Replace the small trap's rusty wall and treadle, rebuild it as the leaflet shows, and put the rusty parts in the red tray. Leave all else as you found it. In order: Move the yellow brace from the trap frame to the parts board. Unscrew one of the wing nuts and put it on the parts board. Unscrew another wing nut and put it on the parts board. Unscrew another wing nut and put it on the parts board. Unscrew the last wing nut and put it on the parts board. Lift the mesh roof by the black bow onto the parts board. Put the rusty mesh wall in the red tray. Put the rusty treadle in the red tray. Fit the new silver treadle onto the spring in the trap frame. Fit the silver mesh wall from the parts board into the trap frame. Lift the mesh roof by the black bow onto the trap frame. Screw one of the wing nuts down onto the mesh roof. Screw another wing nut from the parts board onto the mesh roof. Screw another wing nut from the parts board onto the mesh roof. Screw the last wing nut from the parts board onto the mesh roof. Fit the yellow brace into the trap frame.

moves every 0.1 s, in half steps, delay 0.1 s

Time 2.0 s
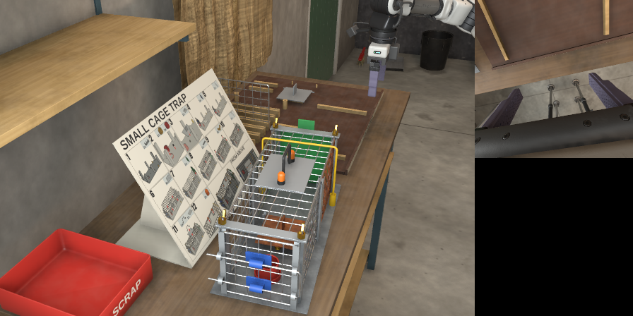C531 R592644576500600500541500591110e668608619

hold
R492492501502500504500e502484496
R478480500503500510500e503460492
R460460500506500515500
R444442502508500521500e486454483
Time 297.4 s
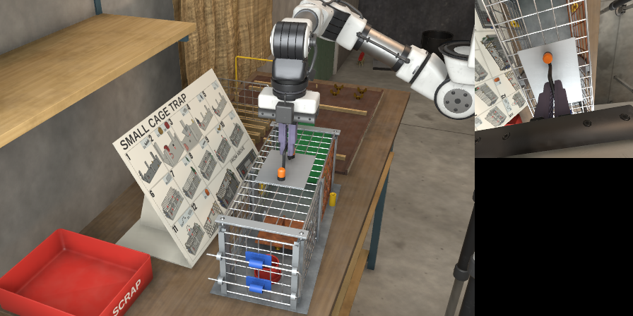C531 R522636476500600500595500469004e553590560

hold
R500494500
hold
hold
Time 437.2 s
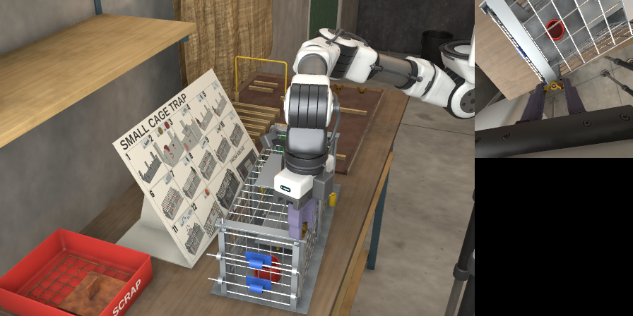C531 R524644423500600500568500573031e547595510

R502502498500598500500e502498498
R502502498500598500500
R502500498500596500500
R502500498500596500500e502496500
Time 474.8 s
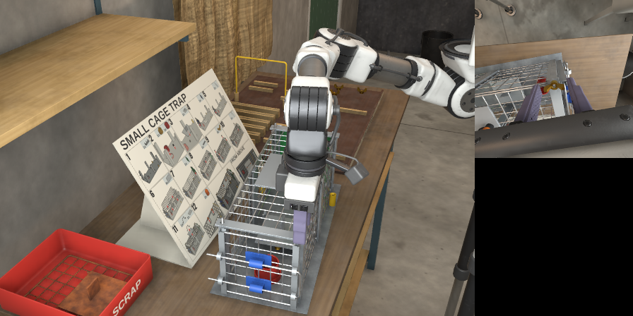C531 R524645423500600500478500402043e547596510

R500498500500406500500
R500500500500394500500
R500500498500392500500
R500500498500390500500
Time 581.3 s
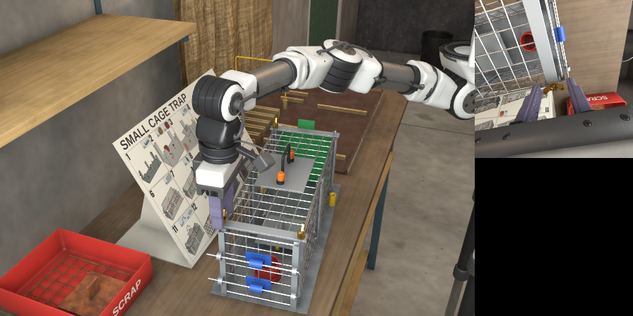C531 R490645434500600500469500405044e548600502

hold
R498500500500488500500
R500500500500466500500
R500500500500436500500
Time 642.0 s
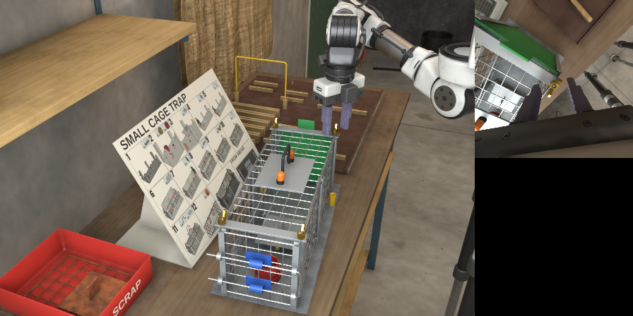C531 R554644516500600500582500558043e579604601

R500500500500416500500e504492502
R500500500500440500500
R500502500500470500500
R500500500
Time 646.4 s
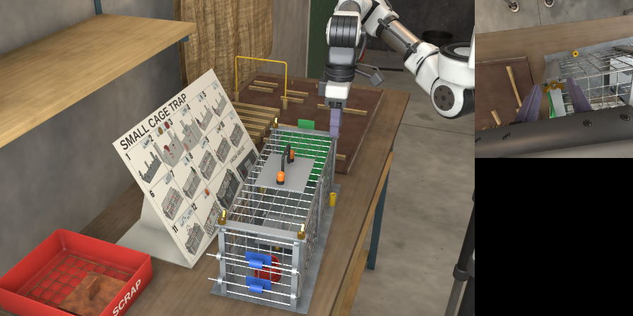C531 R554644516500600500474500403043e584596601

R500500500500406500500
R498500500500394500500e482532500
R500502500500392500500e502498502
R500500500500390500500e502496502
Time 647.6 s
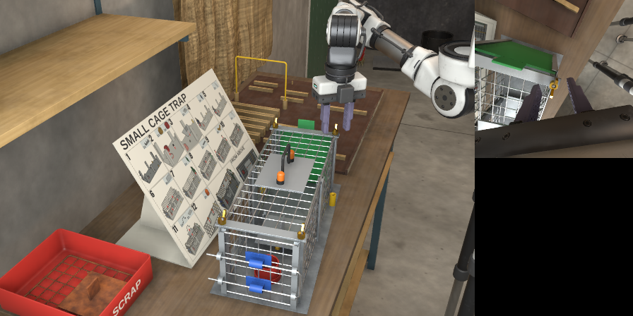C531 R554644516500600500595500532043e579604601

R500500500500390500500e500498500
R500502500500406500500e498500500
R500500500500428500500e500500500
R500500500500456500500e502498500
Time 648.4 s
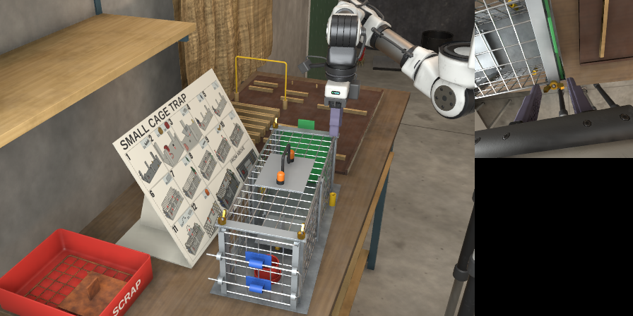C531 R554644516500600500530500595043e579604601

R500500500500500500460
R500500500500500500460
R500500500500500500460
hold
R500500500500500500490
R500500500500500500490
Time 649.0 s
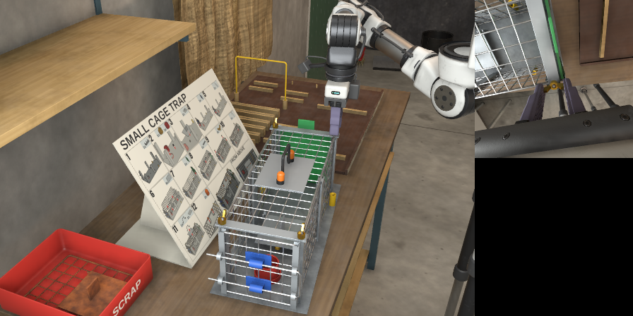C531 R554644516500600500530500595031e579604601

R500500500500502500490
R500500500500520500500
R500500500500544500500
R500500500500572500500
R500500500500594500500
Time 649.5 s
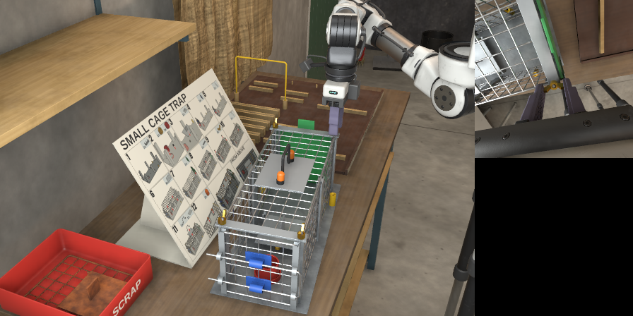C531 R554644516500600500544500590031e580601601

R500502500500606500500e522462498
R500502500500608500500e508486499
R500502500500608500500e502498500
R500502500500610500500e498504500
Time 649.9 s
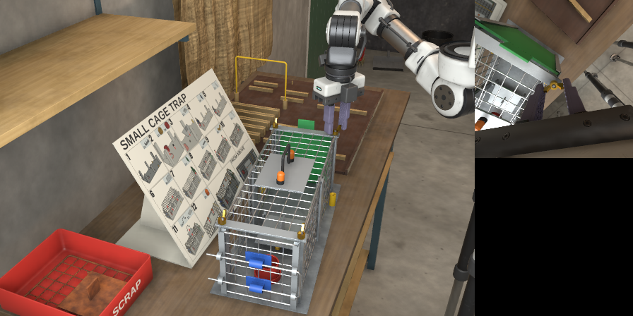C531 R554644516500600500592500540031e585594601

R498502500500610500500e496504500
R498502500500610500500e498502500
R498502500500610500500e498502500
R500502500500610500500e504494500
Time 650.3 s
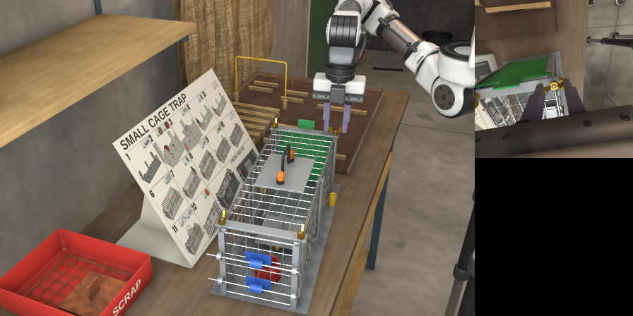C531 R554644516500600500594500465031e584595601

R500502500500610500500e502498500
R500502500500610500500e496508500
R498502498500610500500e500502500
R498502498500608500500e498500500
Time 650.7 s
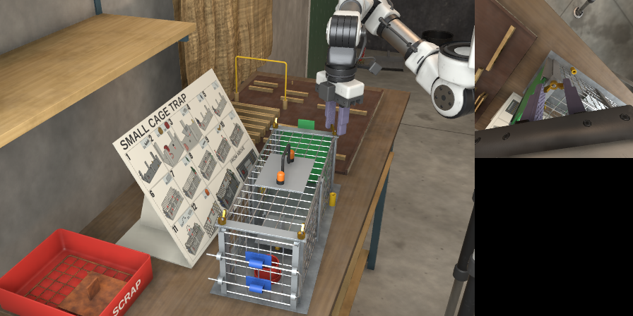C531 R554644516500600500542500409031e584595601

R498502498500594500500e504494500
R498502500500574500500e494508503
R498502500500544500500e490516503
R498502500500518500500
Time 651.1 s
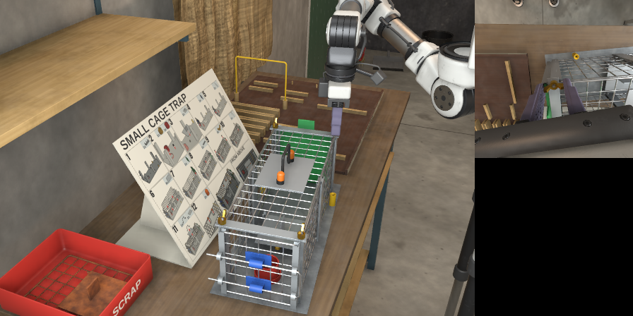C531 R554644516500600500477500403031e585594601

hold
hold
R500500500
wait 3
R500500500500500500514
R500500500500500500512
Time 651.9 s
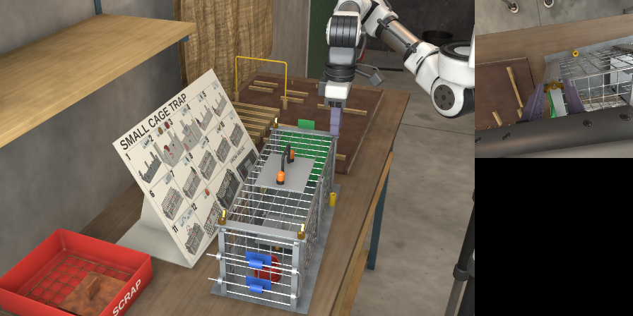C531 R554644516500600500469500405031e584596601

hold
hold
R500500500500494500500
R500500500500474500500
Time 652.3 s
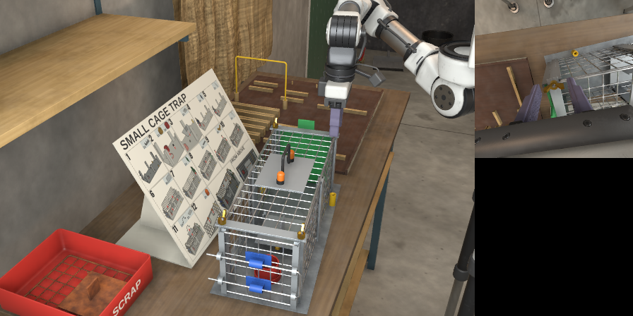C531 R554644516500600500469500405043e584596601

R500502500500448500500
R500502500500420500500
R498500500500402500500e482534502
R500500500500392500500e488524501
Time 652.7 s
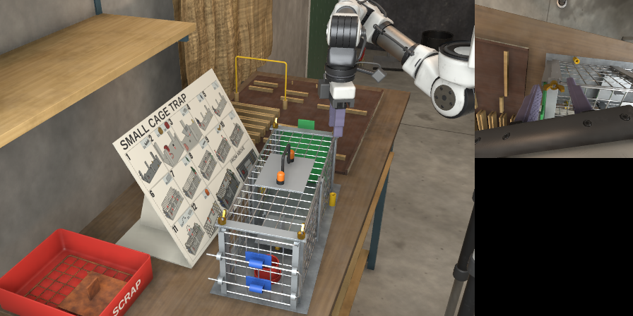C531 R554645516500600500511500401043e581601601

R500500500500390500500e498506500
R500500500500390500500e498502500
R500500500500392500500e500500500
R500500500500390500500e500498500
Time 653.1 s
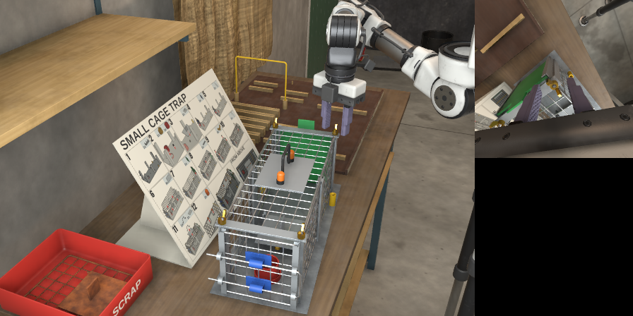C531 R554644516500600500578500437043e579603601

R500500500500390500500e498506500
R500500500500390500500e500500500
R500500500500392500500e500502500
R500500500500392500500e500500500
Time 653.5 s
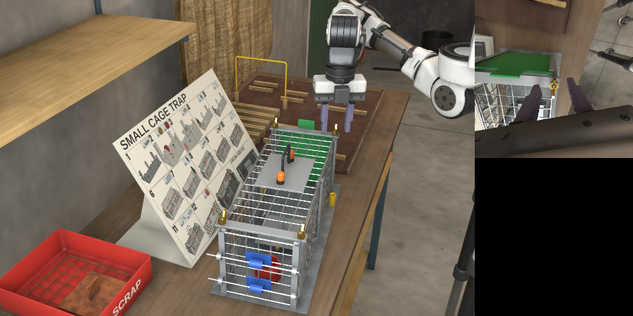C531 R554645516500600500600500509043e579604601

R500500500500390500500e500498500
R500500500500390500500e496504500
R500500500500394500500e502496500
R500500500500412500500
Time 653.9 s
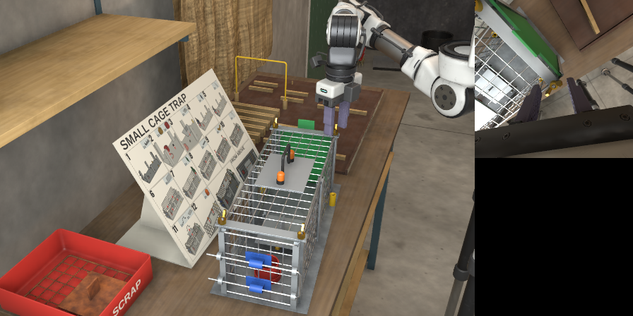C531 R554645516500600500565500576043e579604601

R500498500500434500500e502498500
R500498500500464500500
R500500500
hold
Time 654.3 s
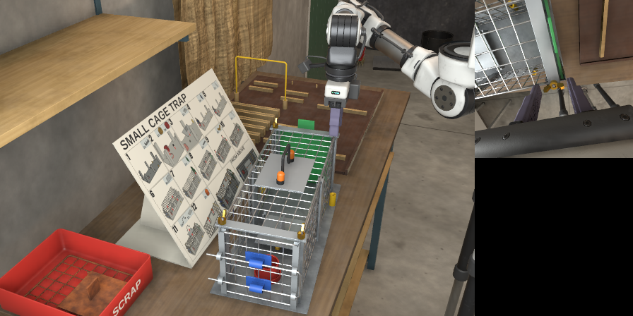C531 R554644516500600500530500595043e579604601

hold
R500500500500500500460
R500500500500500500460
R500500500500500500460
hold
R500500500500500500468
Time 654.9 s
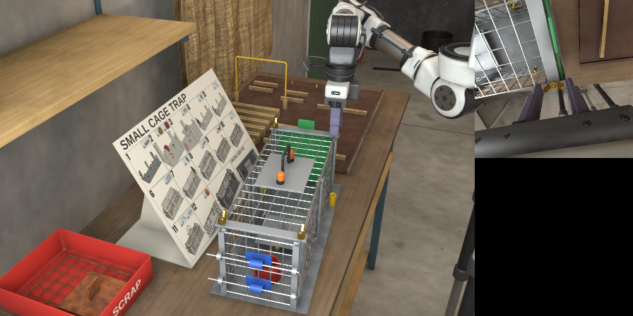C531 R554644516500600500530500595032e579604601

hold
R500500500500506500500
R500500500500526500500
R500500500500552500500
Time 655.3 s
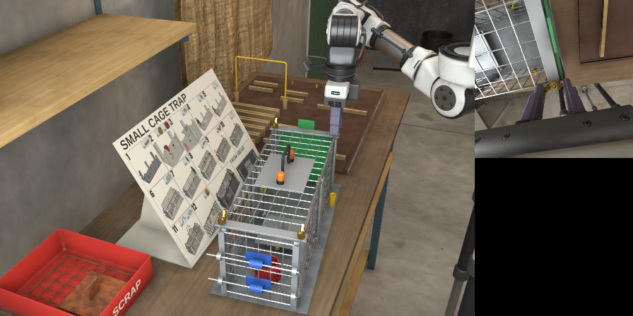C531 R554644516500600500533500594031e579604601

R500500500500580500500
R500502500500598500500
R500502500500608500500e522464500
R500502500500610500500e504494502
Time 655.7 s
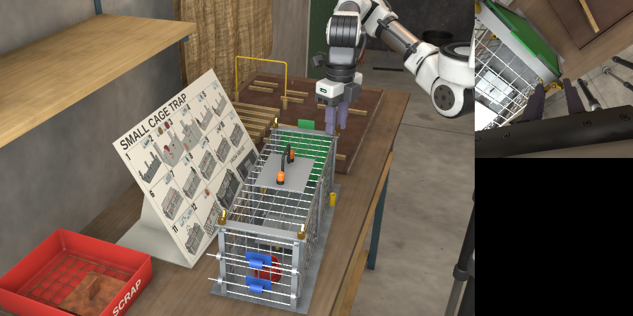C531 R554644516500600500580500560031e584596601

R500502500500610500500e502498500
R500500498500608500500e500500500
R500502500500608500500e502496500
R500502500500610500500e500500502
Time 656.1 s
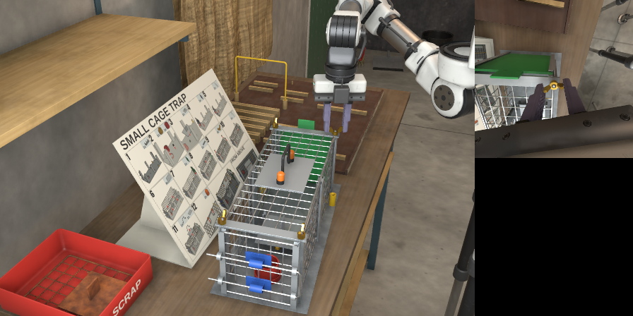C531 R554644516500600500599500487031e585594601

R500502500500610500500e496506502
R500502500500610500500e500504500
R500502500500610500500e500500500
R500502500500610500500e496508502
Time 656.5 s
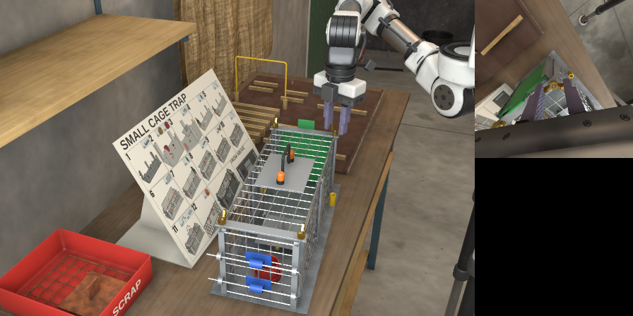C531 R554645516500600500562500421031e585594601

R500502500500608500500e498504502
R500502500500604500500e502500502
R500502500500588500500e504496502
R500502500500566500500e494512503
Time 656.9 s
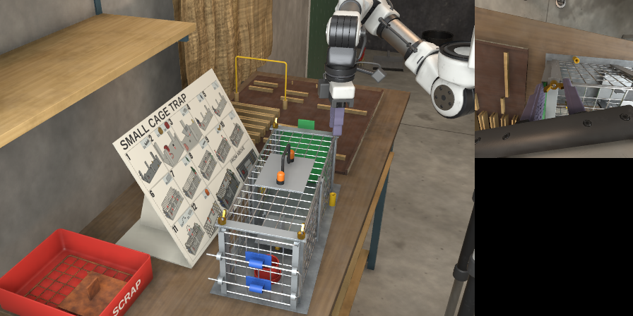C531 R554645516500600500492500400031e585594601

R500502500500536500500
R500502500500514500500
hold
hold
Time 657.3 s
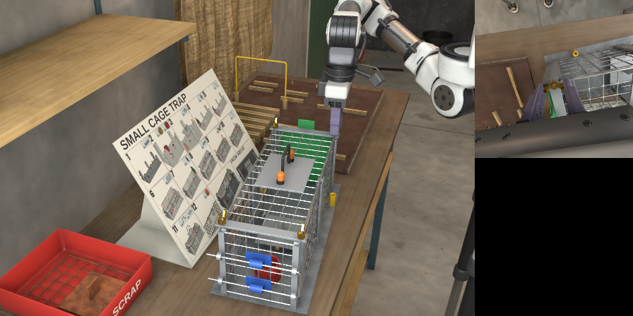C531 R554645516500600500469500405031e584595601

R500502500500498500515
R500502500500498500512
hold
hold
R500500500500494500500
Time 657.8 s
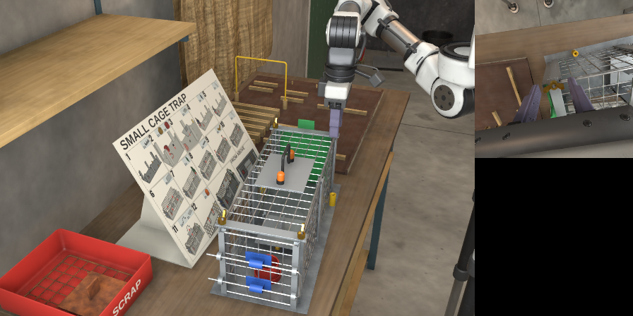C531 R554645516500600500469500405046e584595601

R502500500500474500500e488522503
R500500500500448500500
R500500500500420500500
R498500500500402500500e484530500
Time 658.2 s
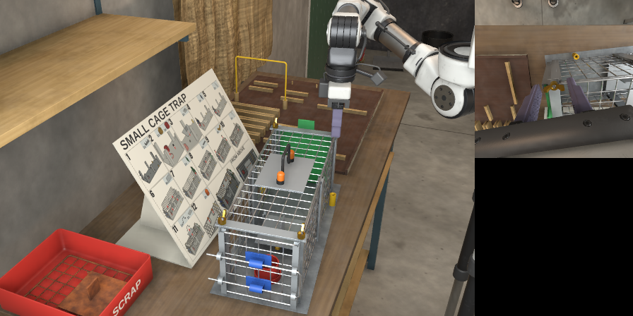C531 R554645516500600500487500401043e582599601

R500500500500394500500e490520501
R500500500500392502500e498502500
R500500500500390500500e498502502
R500500502500390500500e500502500
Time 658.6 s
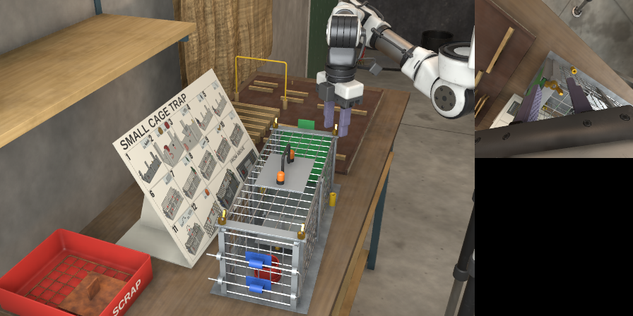C531 R554645516500600500556500417043e579604601

R500500500500390500500e502500500
R500500500500390500500e498504500
R500500500500390500500e500498500
R498500500500390500500e498502500
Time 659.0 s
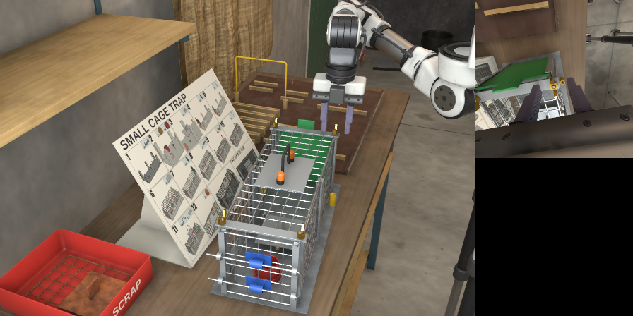C531 R554645516500600500598500480043e579604601

R500502500500390500500e500502500
R500500500500390500500e502500500
R500500500500392500500e504494502
R500498500500396500500e504492502
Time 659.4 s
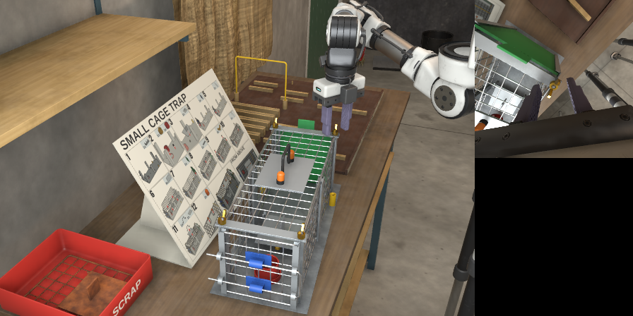C531 R554645516500600500578500563043e579604601

R500500500500412500500
R500500500500434500500e496504500
R500500500500464500500
R500500500
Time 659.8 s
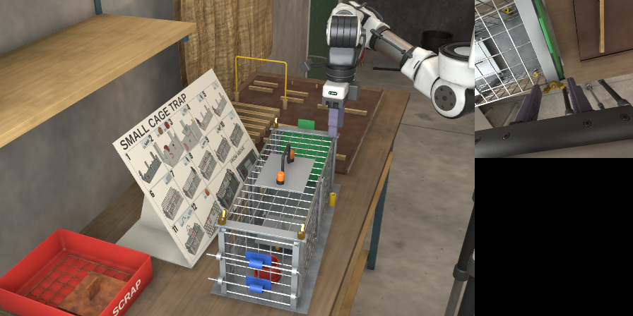C531 R554645516500600500536500593043e579605601

hold
hold
R500500500500500500460
R500500500500500500460
R500500500500500500460
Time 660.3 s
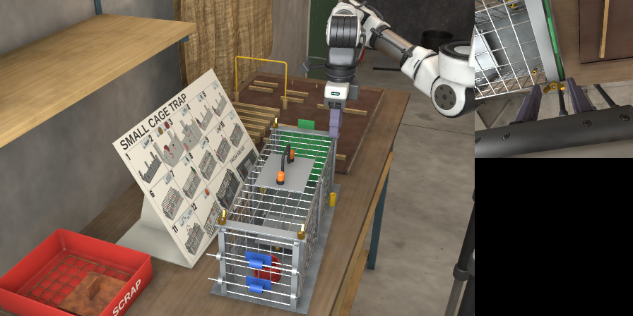C531 R554645516500600500531500595043e579604601

hold
R500500500500500500466
hold
R500500500500506500500
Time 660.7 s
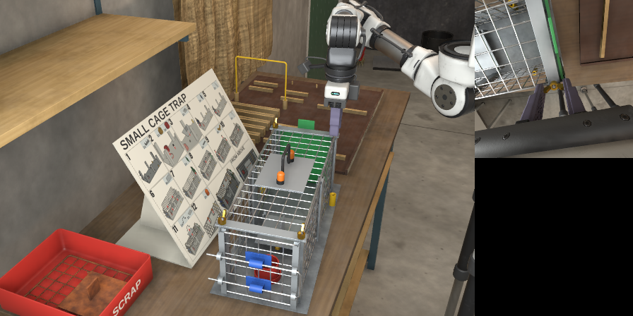C531 R554645516500600500531500595031e579604601

R500500500500526500500
R500500500500552500500
R500500500500580500500e530450499
R500500500500598500500
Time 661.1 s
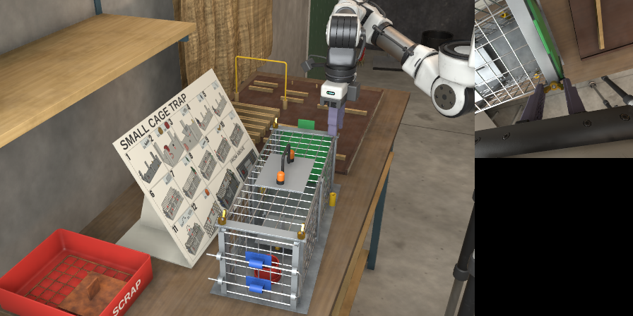C531 R554645516500600500553500585031e580602601

R500500500500606500500e520468498
R500500500500608500500e500498500
R500500498500610500500e498500500
R500500498500610500500e498500498
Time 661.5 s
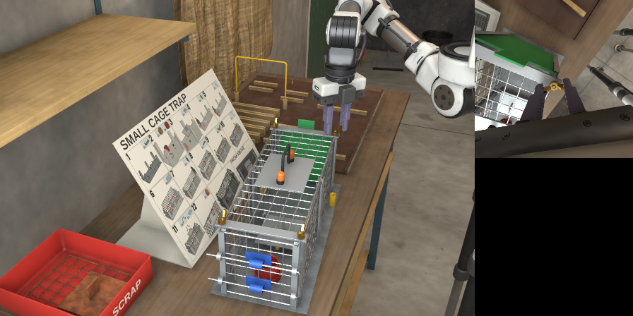C531 R554645516500600500597500526031e584595601

R500500498500610500500e502496500
R500500500500610500500e502498500
R500500500500610500500e498504500
R500498500500610500500e498502500
